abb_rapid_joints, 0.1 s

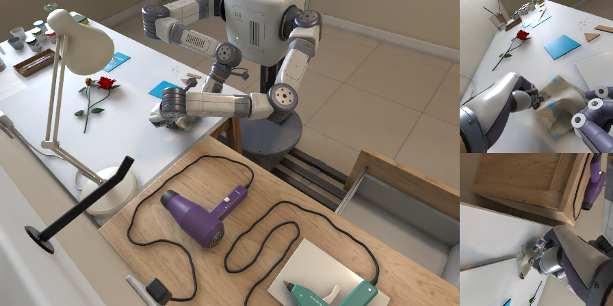R joints 100 -1 -96 98 -123 98 -149, 509 66 787, 36 -66 -66, 67 67 -31, 7, tips 15 31 124, 15 63 125, 6 43 74, -10 40 66, -22 40 59. L joints 75 20 -60 67 100 -81 -36, 600 19 765, -18 -7 -98, -14 99 -4, 0, tips 15 -54 122, 24 -50 125, 5 -38 120, -10 -40 62, -21 -39 56. Torso joints 440. Base. Camera 955 669 1445, -43 -45 -78, -65 76 -8
T_ROB_R: MoveAbsJ [99.7,-1.1,-95.8,98.3,-123.4,97.5,-149.2], vmax, fine, tool0;
T_ROB_R: g_MoveTo 7.3;
T_ROB_R: Set_thumb [15.0,30.8,124.0];
T_ROB_R: Set_index [15.3,62.7,125.4];
T_ROB_R: Set_middle [6.5,43.5,74.2];
T_ROB_R: Set_ring [-9.8,39.9,66.2];
T_ROB_R: Set_little [-21.8,39.5,59.0];
T_ROB_L: MoveAbsJ [75.3,19.7,-60.5,67.1,99.5,-81.5,-35.9], vmax, fine, tool0;
T_ROB_L: g_MoveTo 0.0;
T_ROB_L: Set_thumb [15.0,-54.5,122.0];
T_ROB_L: Set_index [23.9,-49.6,124.9];
T_ROB_L: Set_middle [5.0,-38.4,119.8];
T_ROB_L: Set_ring [-9.5,-40.4,62.1];
T_ROB_L: Set_little [-20.8,-39.2,56.1];
Set_torso [440.3];
Set_base [0.0,0.0,0.0];

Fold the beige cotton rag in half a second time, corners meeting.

T_ROB_R: g_MoveTo 7.6;
T_ROB_R: Set_thumb [15.5,30.4,124.5];
T_ROB_R: Set_index [15.1,63.0,125.4];
T_ROB_R: Set_middle [6.4,43.4,74.2];
T_ROB_R: Set_ring [-9.8,39.9,66.3];
T_ROB_R: Set_little [-21.4,39.6,58.6];
T_ROB_L: MoveAbsJ [75.3,19.7,-60.5,67.0,99.5,-81.5,-36.0], vmax, fine, tool0;
T_ROB_L: g_MoveTo 0.1;
T_ROB_L: Set_thumb [21.0,-89.4,98.1];
T_ROB_L: Set_index [17.6,-29.3,113.7];
T_ROB_L: Set_middle [3.1,-27.7,112.4];
T_ROB_L: Set_ring [-9.5,-40.5,59.6];
T_ROB_L: Set_little [-20.8,-39.2,54.4];
